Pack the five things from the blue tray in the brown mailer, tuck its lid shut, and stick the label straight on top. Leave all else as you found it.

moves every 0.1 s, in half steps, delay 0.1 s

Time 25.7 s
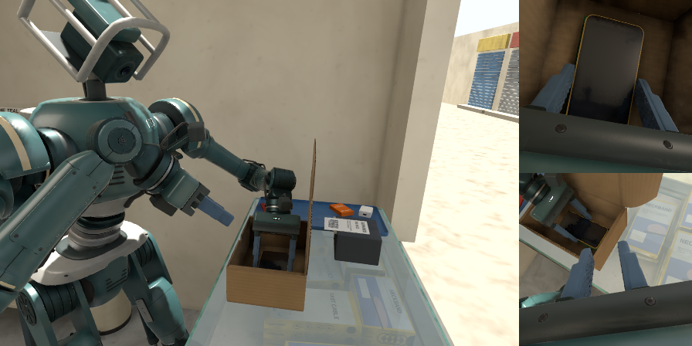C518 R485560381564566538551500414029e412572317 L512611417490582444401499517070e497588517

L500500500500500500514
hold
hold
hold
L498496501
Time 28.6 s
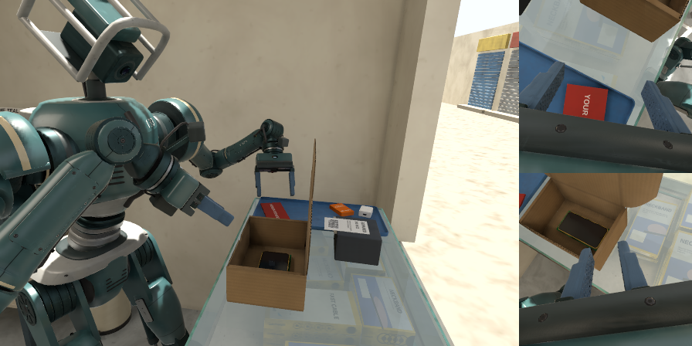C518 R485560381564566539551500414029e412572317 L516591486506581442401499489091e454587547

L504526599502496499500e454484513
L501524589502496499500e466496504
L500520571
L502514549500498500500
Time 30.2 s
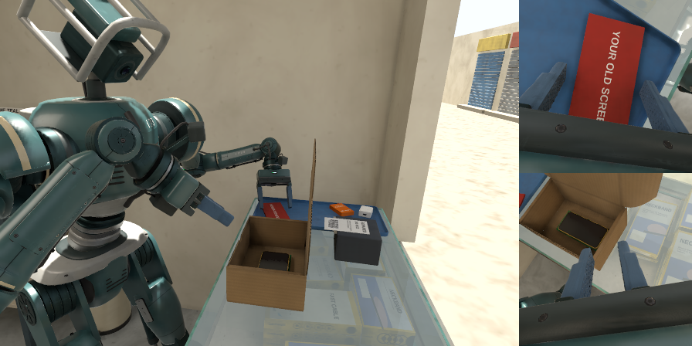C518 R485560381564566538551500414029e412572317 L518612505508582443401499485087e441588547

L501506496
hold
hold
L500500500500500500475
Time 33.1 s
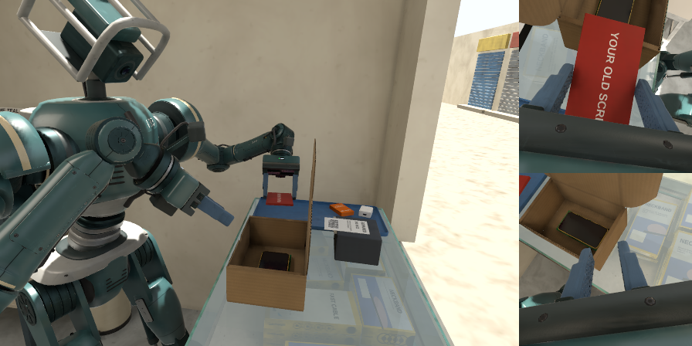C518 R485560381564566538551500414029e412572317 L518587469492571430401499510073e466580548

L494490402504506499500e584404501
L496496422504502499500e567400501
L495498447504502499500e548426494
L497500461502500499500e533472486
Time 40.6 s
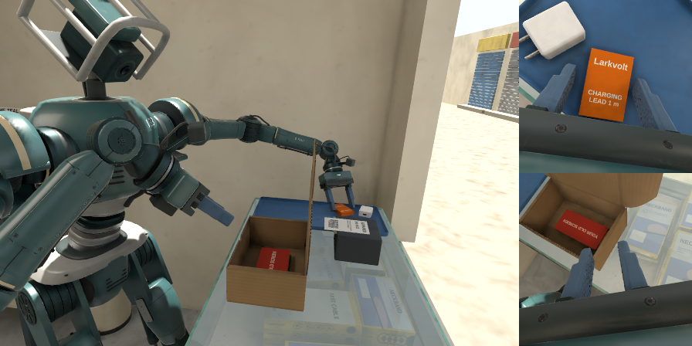C518 R485560381564566538551500414029e411572317 L576612511519582446406499466068e491551544

L500500500500500500470
hold
hold
hold
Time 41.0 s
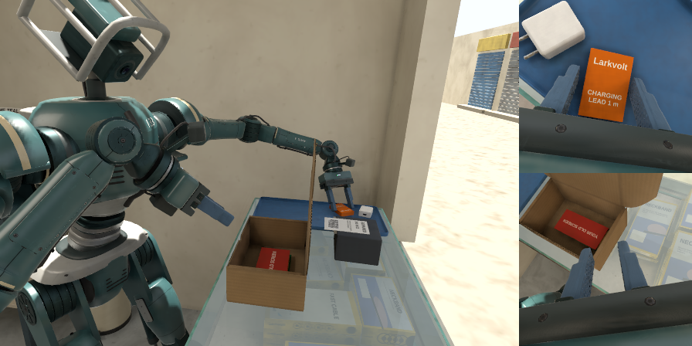C518 R485560381564566538551500414029e411572317 L576612511519582446406499466050e491551544

hold
hold
L500498500
L500492500
L500482500
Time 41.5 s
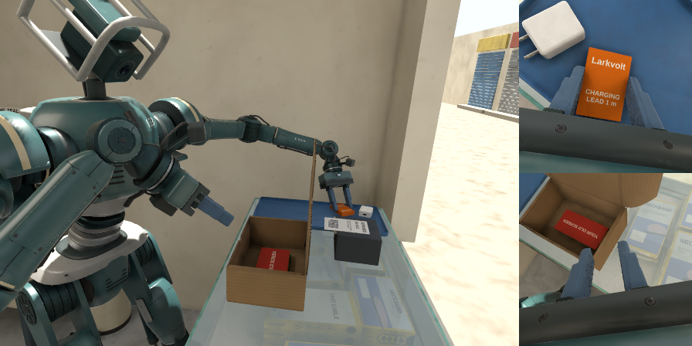C518 R485560381564566538551500414029e411572317 L576612511519582446406499466049e491551544

L500460500
L500442500
L500444500
L502458499
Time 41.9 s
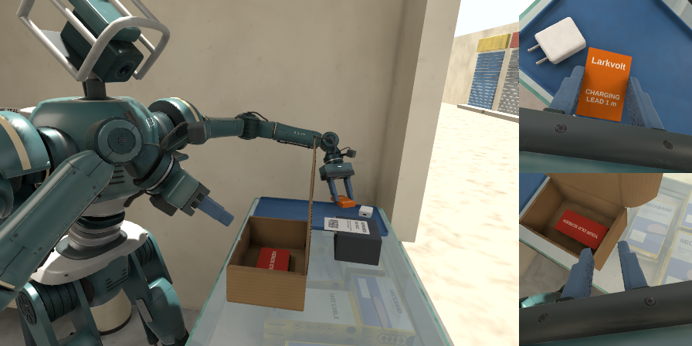C518 R485560381564566538551500414029e411572317 L576603512519582446406499466049e490549545

L502478499
hold
hold
hold
L487498491500502500500
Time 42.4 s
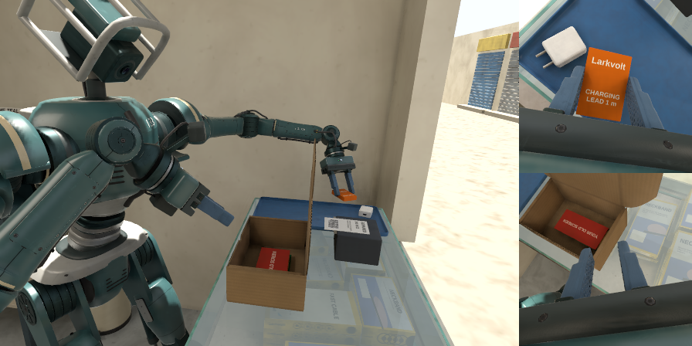C518 R485560381564566538551500414029e411572317 L577599511519582446406499466049e490548545

L470494482500506500500
L445488468499510498500
L423482456500512500500
L410478447500514500500
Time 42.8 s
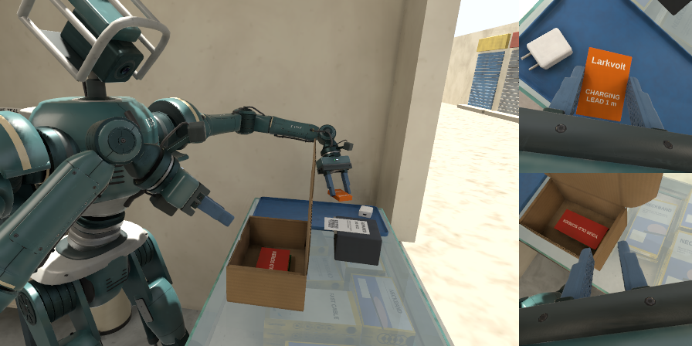C518 R485560381564566538551500414029e411572317 L570597508517582445405500469049e486543548

L407478444498516501500e448454523
L404478443499516502500e449460519
L404476443498516501500e452458514
L402478443500516500500
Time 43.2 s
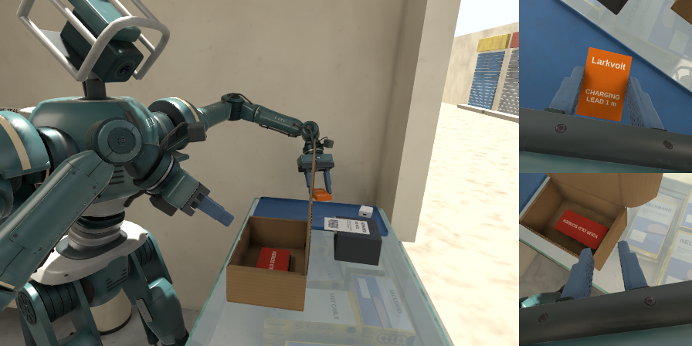C518 R485560381564566538551500414029e412572317 L551593496512582444402500479049e475532554

L403478441501516502500
L411478438499516502500
L423480435498516501500
L442486421500514500500
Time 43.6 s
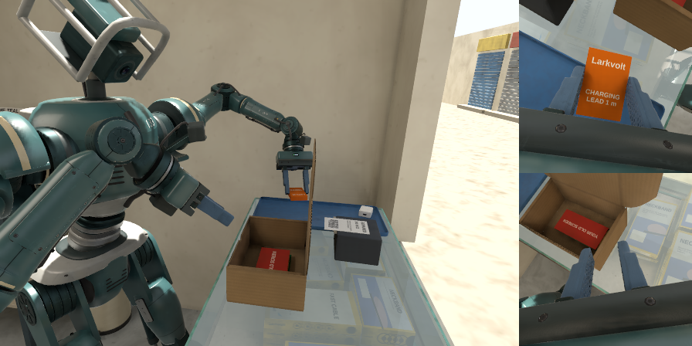C518 R485560381564566538551500414029e412572317 L530588483505582443400499491049e467524555

L462494405500512500500
L473502393498510501500
L477506392498510501500
L479508394500510500500
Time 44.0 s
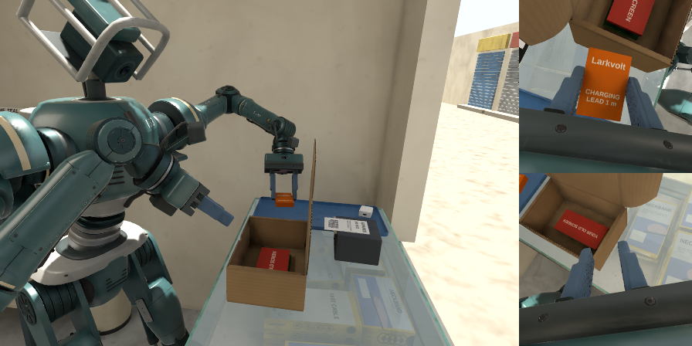C518 R485560381564566538551500414029e412572317 L520587464499582443400499500049e474529553

L479508394500510500500
L481504391500508500500e588616430
L480502389500508500500e584604411
L480502389499508498500
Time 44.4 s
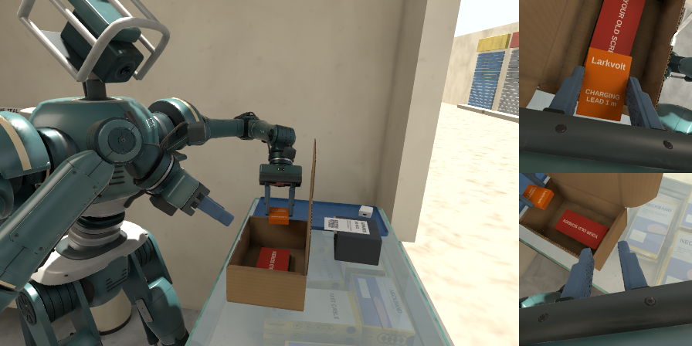C518 R485560381564566538551500414029e412572317 L515588441495582443400499507049e493552542

L481506393498508501500
L485512398498510501500
L488522410500508500500
L491544434500506500500
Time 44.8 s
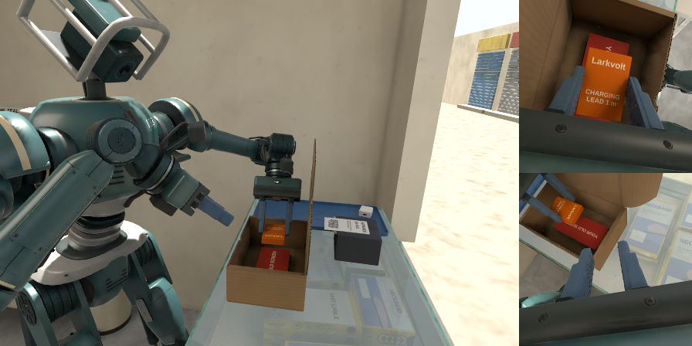C518 R485560381564566538551500414029e412572317 L512590417491582443401499514049e507568519

L495562462
L496566487
L498558499
L498540501
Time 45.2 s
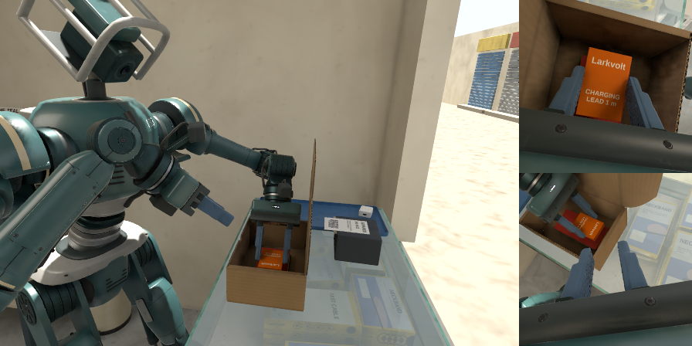C518 R485560381564566538551500414029e412572317 L510601407490582444401499517049e508576511

L498520501
L498508501
L500502500
hold
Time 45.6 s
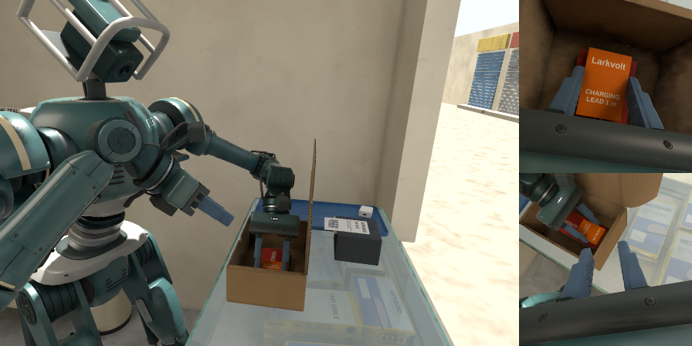C518 R485560381564566538551500414029e412572317 L510607407490582443401499517049e507578512

hold
L500500500500500500514
hold
hold
L500500500
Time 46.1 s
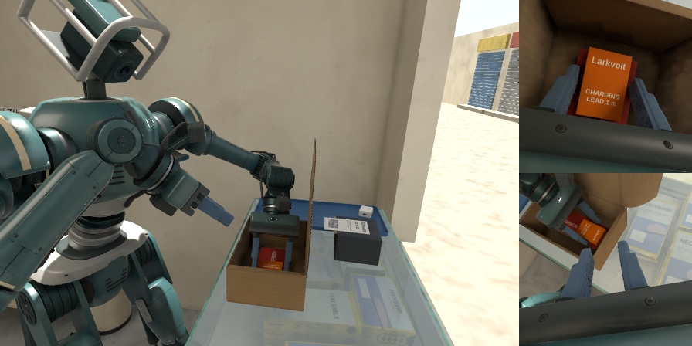C518 R485560381564566538551500414029e412572317 L510607407490582444401499517063e507578511

L500494500
L500484500
L500466508
L502446522
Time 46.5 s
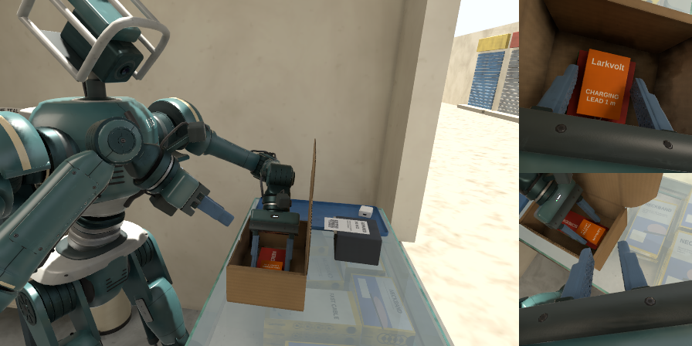C518 R485560381564566538551500414029e412572317 L510605408490582443401499517063e507577511

L509440543500492500500
L514446569500484500500
L518458589500476500503
L520468598500468500500
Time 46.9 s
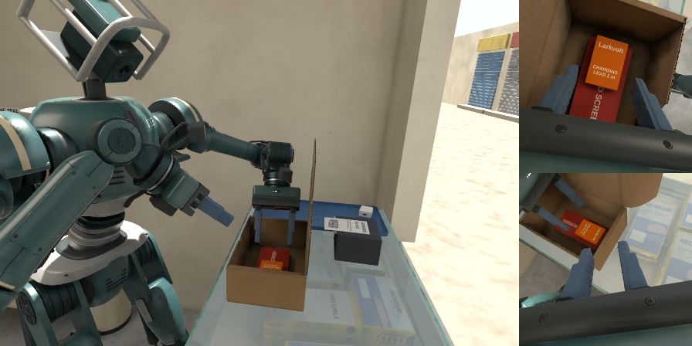C518 R485560381564566539551500414029e412572317 L513592422496582443400499505065e504567525

L523472600500464500495
L525474601500462500500
L523474602500462500500
L522472602500462500500
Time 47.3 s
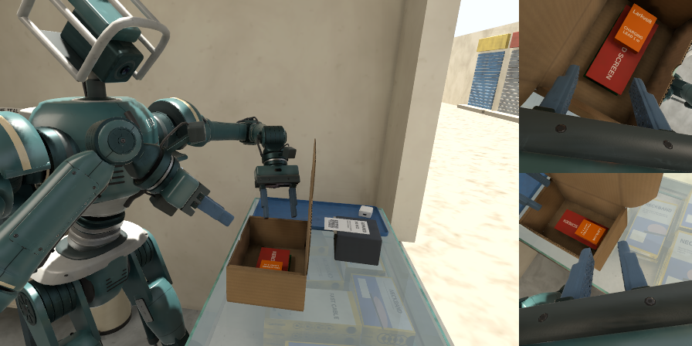C518 R485560381564566539551500414029e411572317 L517587441511582443402500481060e494553542

L525474599500462500500e402380550
L536480596501462502500e411406530
L551486589500462500500
L562494584502464499503
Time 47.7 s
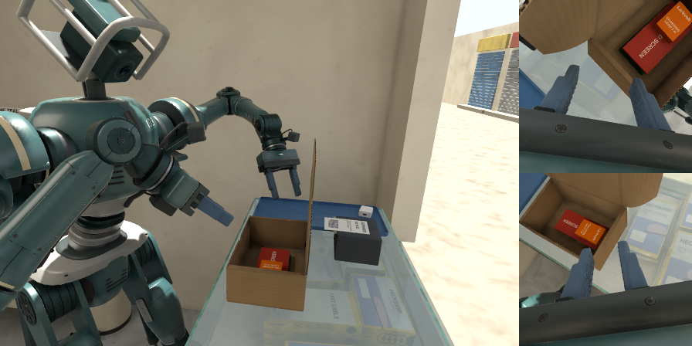C518 R485560381564566538551500414029e411572317 L524581462526582448411499454060e473528554

L567496572500464500500
L568500561500462500495
L562506549502462499500
L553508532500462500500
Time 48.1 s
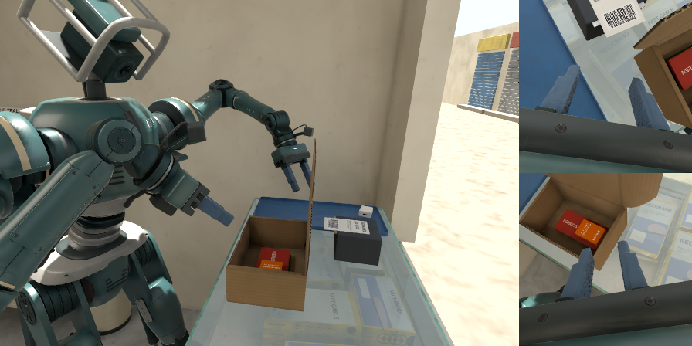C518 R485560381564566538551500414029e412572317 L538581477539582457427499431058e467522554

L545510520500462500500
L542510515502462499500
L539512513500462500500
L540512515500462500500
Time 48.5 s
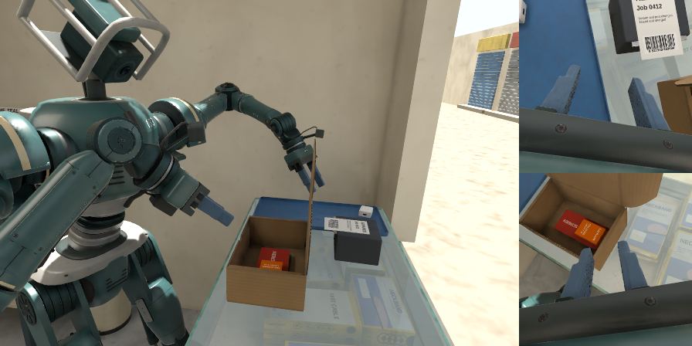C518 R485560381564566538551500414029e412572317 L548584482550582472452499412058e474526553

L540512517500462500500
L539512518500462500500
L536512517500462500503
L536512515502462499500
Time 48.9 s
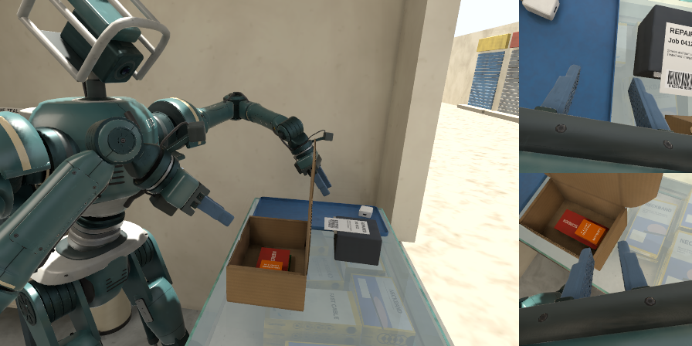C518 R485560381564566538551500414029e412572317 L555586485555582485476499403058e479532552

L537512514502462499496
L538512516500462500500
L536512517500462500500
L534510515499462498500
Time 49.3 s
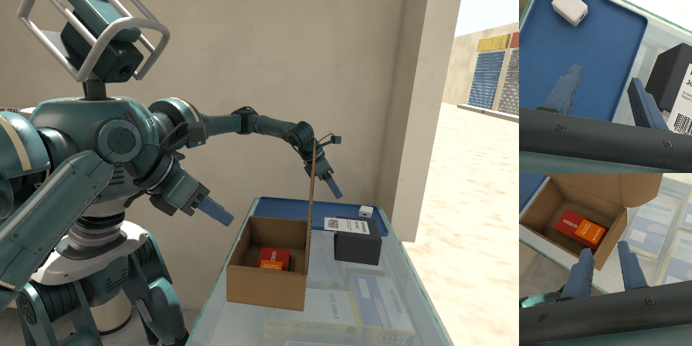C518 R485560381564566538551500414029e412572317 L563589488557582501504499400056e487545547

L536510515499462498500
L536512515502464499500
L536512515502464499500
L533510513500462500500
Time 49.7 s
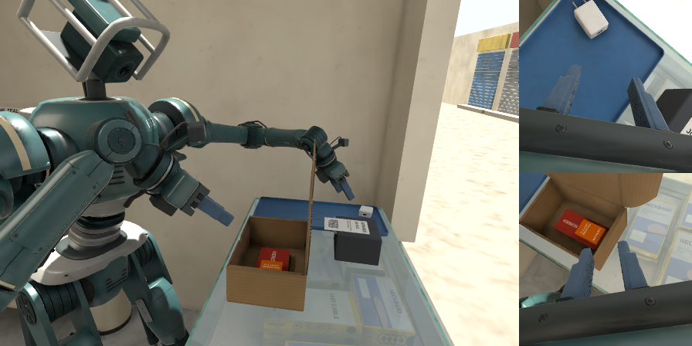C518 R485560381564566538551500414029e412572317 L572591492554582519535499406056e497559538

L533510513500462500500
L534512515500462500500
L532512516500462500503
L531512514502462499500e530510454
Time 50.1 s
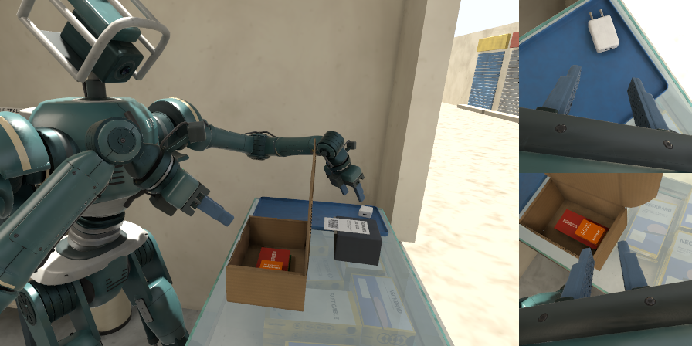C518 R485560381564566538551500414029e412572317 L579594495546582534560499420059e503565527

L531512512502464499496e531494457
L531510514500464500500e530486460
L531510514499464498500e529486458
L532512511499466498500e529482456
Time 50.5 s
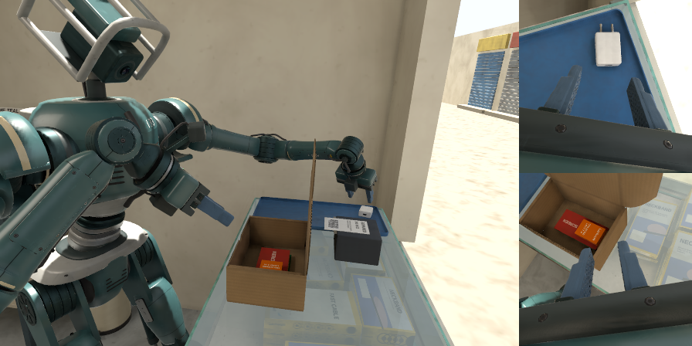C518 R485560381564566538551500414029e412572317 L585596497536582544578499437055e508564520

L526510509500472500500e524486460
L516506506500480500500e516490470
L507504504500488500500e510494483
hold
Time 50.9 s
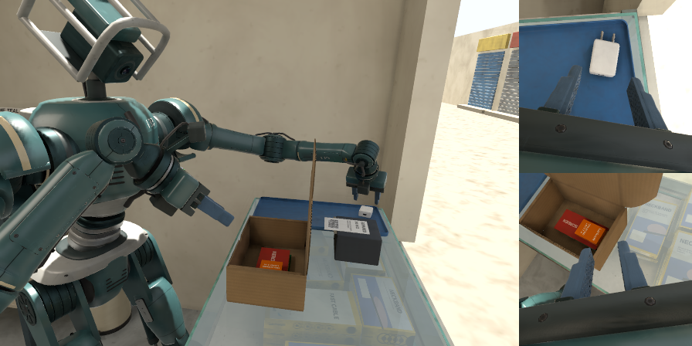C518 R485560381564566538551500414029e412572317 L589598498527582550588499453055e513561512

hold
hold
hold
L502510508500500500504
L504520515e498498507
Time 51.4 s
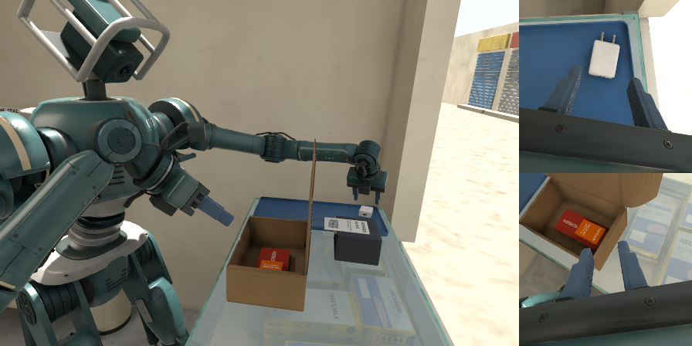C518 R485560381564566538551500414029e412572317 L589598498527582550589499454055e514561511

L505532524500498500500e498496509
L508536527499498498497e496500509
L510534526
L511530522500500500500
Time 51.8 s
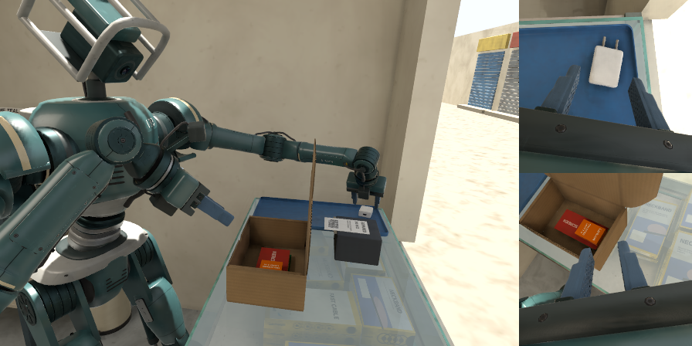C518 R485560381564566538551500414029e412572317 L591605504527582551589499455056e513561513

L509530518
L508528514
L506522513
L505514509
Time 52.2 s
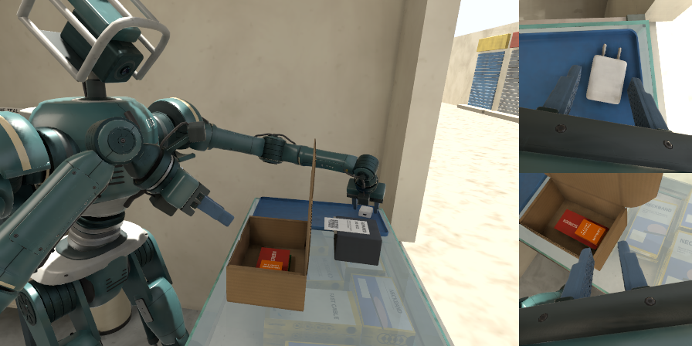C518 R485560381564566538551500414029e412572317 L593610507526582551589499455056e513563512

L501508504
hold
L500500500
L500498500500500500472
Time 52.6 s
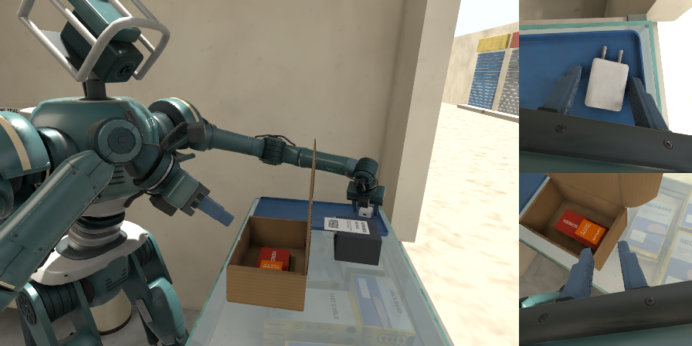C518 R485560381564566538551500414029e412572317 L593613508527582551589499455056e513563512

hold
L500500500
hold
hold
